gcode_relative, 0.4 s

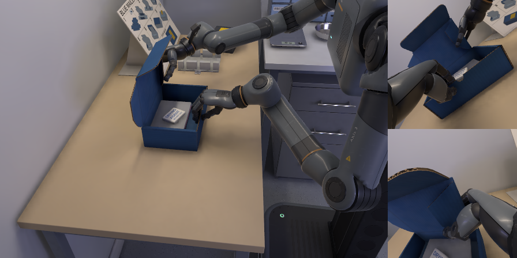R 643 -76 139, 15 86 -49, 99 -16 3, 28, tips 16 13 123, 24 57 125, 6 59 124, -14 60 121. L 478 28 66, 44 -3 -90, -90 5 -44, 0, tips 16 -43 121, 24 -56 125, 6 -55 125, -13 -55 121. Base. Camera 348 865 699, 14 -76 -63, -99 -16 -3

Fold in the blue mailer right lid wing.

T1 G91 G1 X0.4 Y0.9 Z-0.2 A-0.1 B-0.2 C-0.4 S0.0
T1 M100 (thumb) 1.4 24.1 -8.3
T1 M100 (index) -1.5 -17.0 -7.6
T1 M100 (middle) 0.0 -12.7 -4.7
T1 M100 (ring) 0.0 -3.1 -1.1
